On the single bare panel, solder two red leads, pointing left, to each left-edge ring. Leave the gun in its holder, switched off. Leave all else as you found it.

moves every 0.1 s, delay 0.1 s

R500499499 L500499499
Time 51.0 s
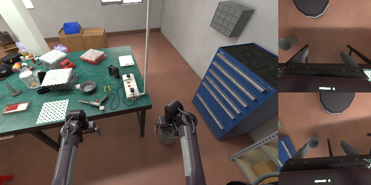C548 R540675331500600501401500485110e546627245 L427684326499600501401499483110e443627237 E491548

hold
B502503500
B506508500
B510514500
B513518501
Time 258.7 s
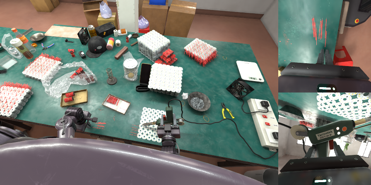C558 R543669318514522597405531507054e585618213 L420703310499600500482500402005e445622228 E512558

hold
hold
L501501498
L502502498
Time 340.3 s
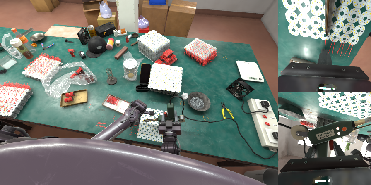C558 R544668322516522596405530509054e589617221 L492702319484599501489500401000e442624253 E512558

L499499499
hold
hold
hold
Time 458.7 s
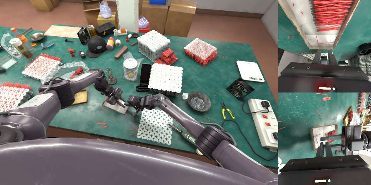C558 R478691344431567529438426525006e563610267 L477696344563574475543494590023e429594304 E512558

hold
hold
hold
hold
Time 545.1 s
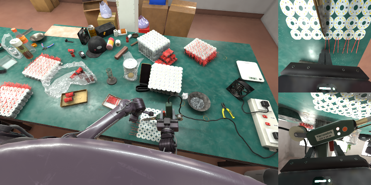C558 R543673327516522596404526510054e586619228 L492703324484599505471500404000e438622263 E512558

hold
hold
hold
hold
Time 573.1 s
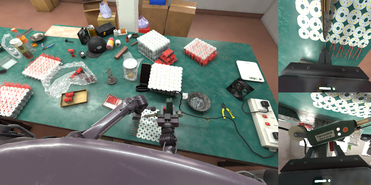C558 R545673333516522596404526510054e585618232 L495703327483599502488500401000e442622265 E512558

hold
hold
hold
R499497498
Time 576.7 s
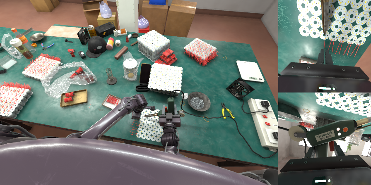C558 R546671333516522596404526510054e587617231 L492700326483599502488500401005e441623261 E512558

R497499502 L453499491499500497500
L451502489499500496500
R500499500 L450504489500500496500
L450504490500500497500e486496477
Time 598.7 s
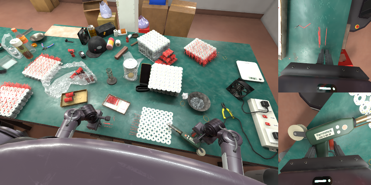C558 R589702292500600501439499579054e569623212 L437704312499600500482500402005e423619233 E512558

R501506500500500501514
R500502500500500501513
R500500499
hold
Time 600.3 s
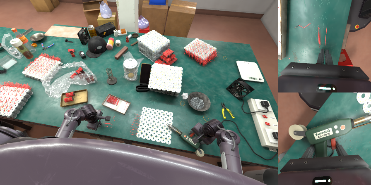C558 R589705293500600500439500579061e570623213 L437704312499600500482500402005e423619233 E512558

hold
hold
hold
hold
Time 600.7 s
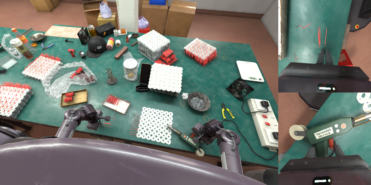C558 R589705293500600500439500579054e570622213 L437704312499600500482500402005e423619233 E512558

R499500499500500500514
R499500499500500500513
hold
R500500499
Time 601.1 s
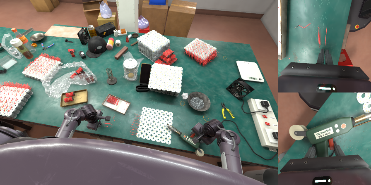C558 R589705293500600500439500579059e570623213 L437704312499600500482500402005e423619233 E512558

hold
hold
hold
hold
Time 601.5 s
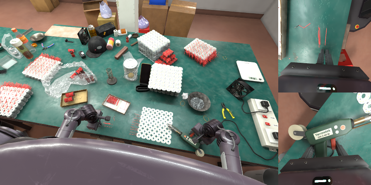C558 R589705293500600500439500579067e570622213 L437704312499600500482500402005e423619233 E512558

hold
hold
hold
hold
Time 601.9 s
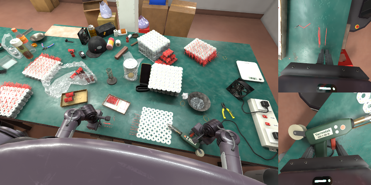C558 R589705293500600500439500579067e570622213 L437704312499600500482500402005e423619233 E512558

hold
hold
R500499499500500500466
hold
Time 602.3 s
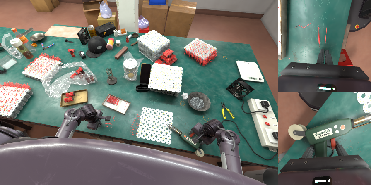C558 R589705293500600500439500579067e570622213 L437704312499600500482500402005e423619233 E512558

hold
hold
hold
hold
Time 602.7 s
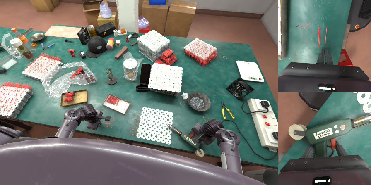C558 R589705293500600500439500579062e570623213 L437704312499600500482500402005e423619233 E512558

hold
L500500499
hold
hold
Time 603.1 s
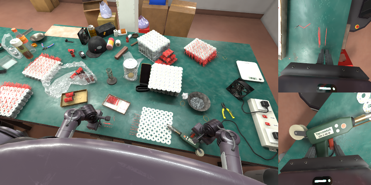C558 R589705293500600500439500579054e570623213 L437704312499600500482500402005e423619233 E512558

hold
hold
R499500500501500500514
R499500500501500500513
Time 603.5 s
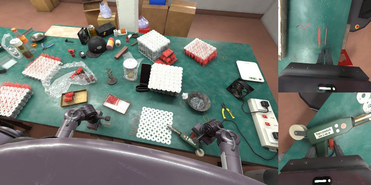C558 R589705293500600500439500579054e570623213 L437704312499600500482500402005e423619233 E512558

R499500499500500500500
hold
hold
hold
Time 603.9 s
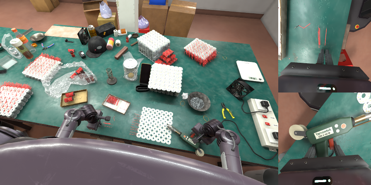C558 R589705293500600500438499579062e570622213 L437704312499600500482500402005e423619233 E512558

R501499499
hold
hold
hold
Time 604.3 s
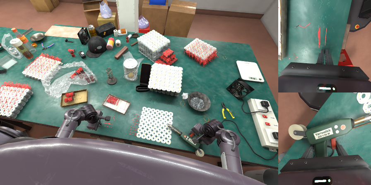C558 R589705293500600500439499579067e570622213 L437704312499600500482500402005e423619233 E512558

R500500500500500500460
R500500500500500500460
R500499499500500500460
hold
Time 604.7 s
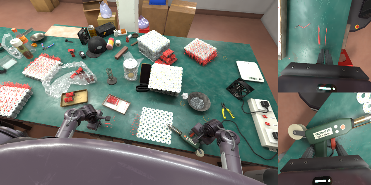C558 R589705293500600500439500579067e570623213 L437704312499600500482500402005e423619233 E512558

R500499499500500500460
R500500499500500500490
R499500499500500500490
R499500499500500499490
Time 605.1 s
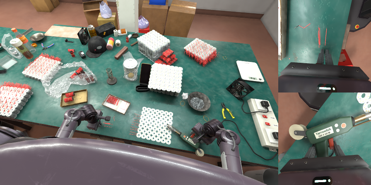C558 R589705293499600500439499579054e570623213 L437704312499600500482500402005e423619233 E512558

hold
hold
hold
hold
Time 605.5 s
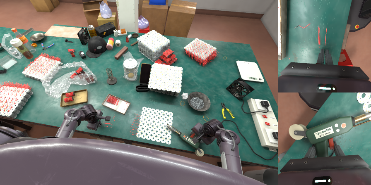C558 R589705293500600500439500579054e570622213 L437704312499600500482500402005e423619233 E512558

R500496499 L500498499
R500493499 L501497499
R500488499 L504498499
R500484501501500500500e495501501 L505500498
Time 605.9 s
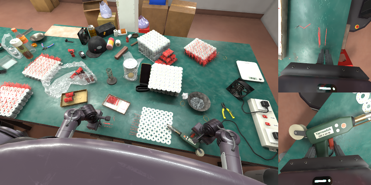C558 R589704293500600500439500579054e570622212 L437704312499600500482500402005e424619232 E512558

R499484510505496496500 L504502499
R498487520509492492500
R496488523511491491500 L501501500
R494487523512491492500 L501502500
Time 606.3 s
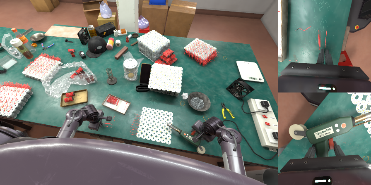C558 R589698298507599508434499575054e575621210 L439704312499600500482500402005e424619233 E512558

R492487522513491492500 L502501499
R491487523512491491500 L503501498
R490486523512491490500 L505502497
R490485522512491491500 L507502497
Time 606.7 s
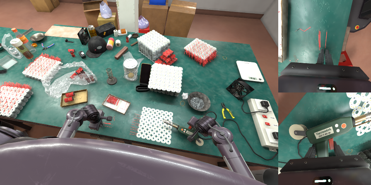C558 R586693308518595527424496564054e590615208 L439704312498600500482500402005e424619233 E512558

R489485522512490491500 L510502496
R489484522512490491500 L513502495
R488484520512491491500 L513502495
R486484519512491491500 L512502495
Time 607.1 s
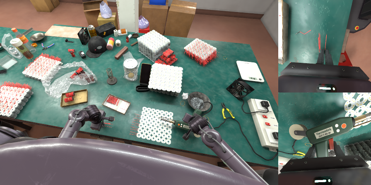C558 R581686318525585547414497552054e603609215 L442704311498600500482500402005e424619232 E512558

R485484517512491490500 L508502497
R484484517512491490500
R483485516512491491500
R483486515512491491500
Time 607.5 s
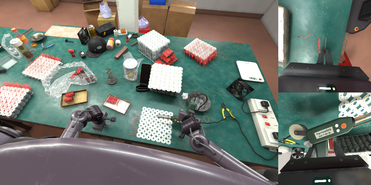C558 R574680327529570565408502539054e605607224 L444704311498600500482500402005e424619232 E512558

R483487514512492491500e492506517
R482487514512492491500
R481487514512491491500
R481486512512491490500
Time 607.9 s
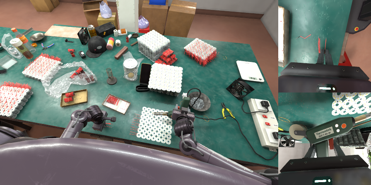C558 R566674334527553580404509527054e602609231 L444704311498600500482500402005e424619232 E512558

R480486510511491490500
R478488509511491491500
R477489509512491491500
R479490507511492491500
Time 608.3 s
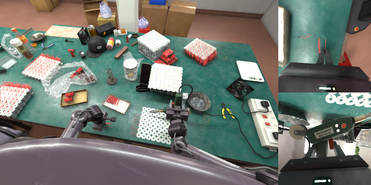C558 R556668339521534592403520515054e596613235 L444704311498600500482500402005e424619232 E512558

R487493503507495495500
hold
R500499499500499500500
hold
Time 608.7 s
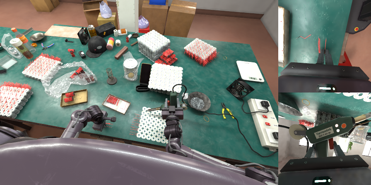C558 R550665341516522596404526510054e593614237 L445704311498600500482500402005e425619232 E512558

hold
hold
L501502498
L500502498500500499495
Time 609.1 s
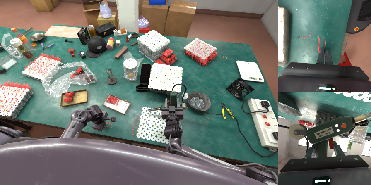C558 R550665341516522596404526510054e593614237 L445704311498600500482500402005e424619232 E512558

L499502498
hold
hold
hold
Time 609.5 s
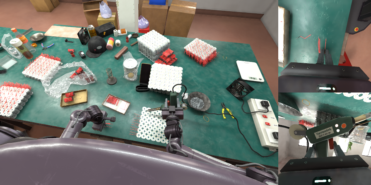C558 R550665341516522596404526510054e593614237 L444704311499600500482500402005e424619232 E512558

hold
L500501500
R497500499e498500504 L500497500
R495501499 L501492501
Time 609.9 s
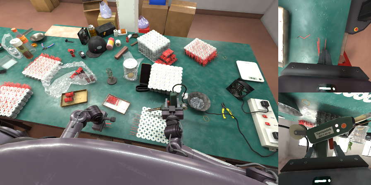C558 R550666341516522596404526510054e592614238 L444704310499600500482500402000e425620231 E512558

R494502499 L511490505
R494502498 L523490511500499501500
R495502498 L531493517500499502500
R496502499 L534496521501499503500
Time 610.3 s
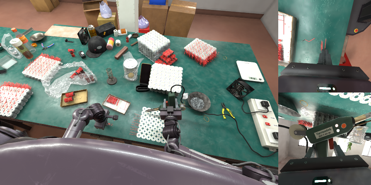C558 R548667341516522596404526510054e591615238 L450701313499600500483500401000e429621233 E512558

R496503499 L535496523501498504500
R496503498500501500500 L536496524501498504500
R497501498 L537497523501499504500
L536498521501499504500
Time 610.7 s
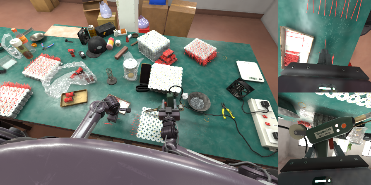C558 R546669341516522596404526510054e588616238 L465699323493600501485500401000e432623245 E512558

L537498521501498504500
L538496521501498504500
L538496521501499503500
L536498518501499503500e523492536
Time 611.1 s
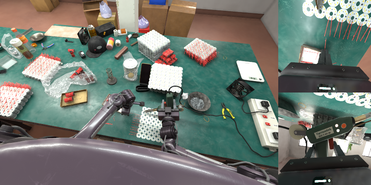C558 R546669341517522596404526511054e588616238 L482699333486599501488500401000e439623261 E512558

L527501509
L517504499
L508505493
L502505492
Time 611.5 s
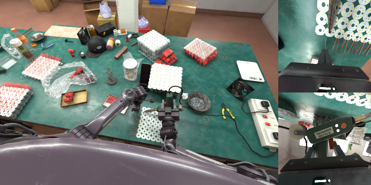C558 R546669340517522596404526511054e587616237 L494700338483599502489500401000e446621270 E512558

L500504494
L500503497
hold
hold
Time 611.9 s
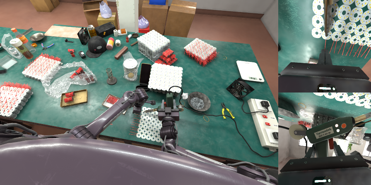C558 R546669340517522596404526511054e588616238 L495702336483599502489500401000e447621270 E512558

L499499499
hold
hold
hold
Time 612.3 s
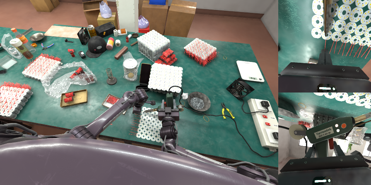C558 R546669341517522596404526511054e588616238 L495702336483599502489500401000e446621270 E512558

hold
hold
hold
hold
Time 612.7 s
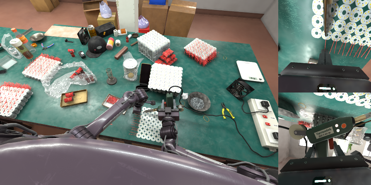C558 R546669340517522596404526511054e588616238 L495702336483599502489500401000e446621270 E512558

hold
R499499498 L500500498
R498499497 L501501496
R497499497 L501502496
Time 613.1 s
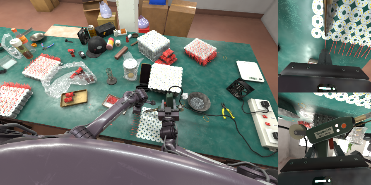C558 R546669340517522596404526511054e588616238 L495702336483599502489500401000e446621270 E512558

R497498497 L500503498
hold
R499499499
hold
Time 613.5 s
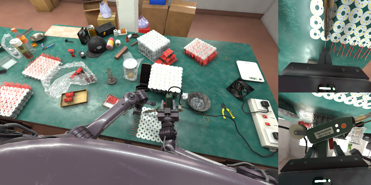C558 R545669340517522596404526511054e587617238 L495703335483599502489500401000e447621270 E512558

hold
hold
R499499499
R499500499 L498499498
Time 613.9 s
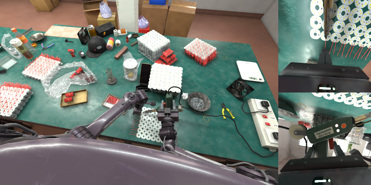C558 R545669340517522596404526511054e587617238 L495703335484599502489500401000e446621270 E512558

R499501499
R499501499
R499501499
R499501499
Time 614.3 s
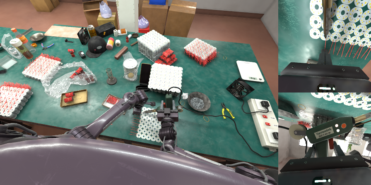C558 R545670340517522596404526511054e586617238 L495703335483599502489500401000e446621269 E512558

hold
R499500499
hold
hold
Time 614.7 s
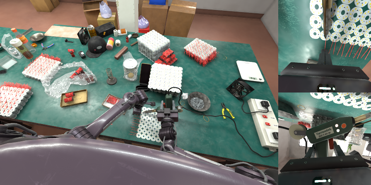C558 R545670340517522596404525511054e586617238 L495703335483599502489500401000e446621269 E512558

hold
hold
hold
hold
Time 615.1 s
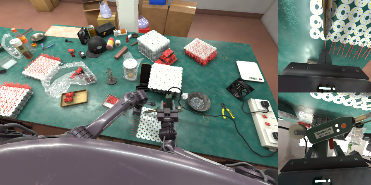C558 R545670340517522596404525511054e586617238 L495703335483599502489500401000e446621270 E512558

hold
hold
hold
hold
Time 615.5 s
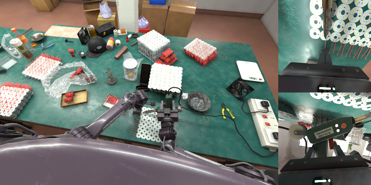C558 R545670340517522596404525511054e586617238 L495703335483599502489500401000e446621270 E512558

hold
hold
hold
hold
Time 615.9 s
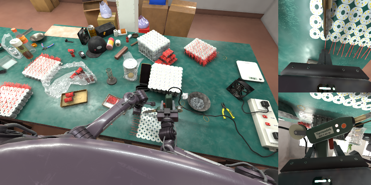C558 R545670340517522596404525511054e586617238 L495703335483599502489500401000e446621270 E512558

hold
R500496499
R502493499
R506491498
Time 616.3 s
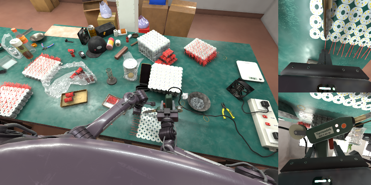C558 R544670340517523596404526511054e586617237 L495703335483599502489500401000e446621269 E512558

R507491498
R504494498
hold
hold
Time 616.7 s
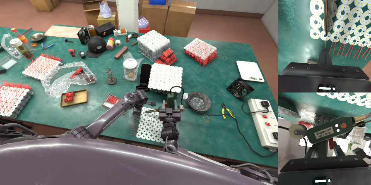C558 R547667339517523596404526511054e589616237 L495703335483599502489500401000e446621269 E512558

hold
hold
hold
hold
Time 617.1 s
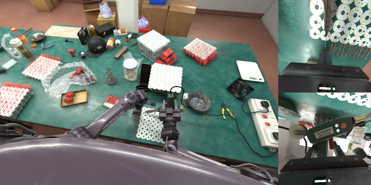C558 R547667339517522596404526511054e589616237 L495703335483599502489500401000e446621269 E512558

hold
L499498499
L498496499
L497496499
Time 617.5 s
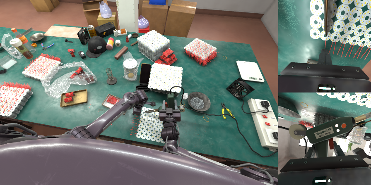C558 R547667339517522596404526511054e589616237 L495703335483599502489500401000e446621269 E512558

L495497499
hold
hold
hold
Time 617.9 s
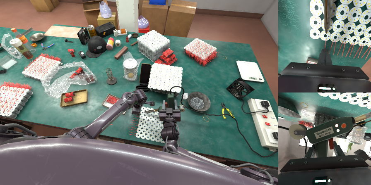C558 R547667339517522596404526511054e589616237 L494702335483599502489500401000e445621268 E512558

L502502499
L504504499500500500514
L503502499500500500507
L501500499
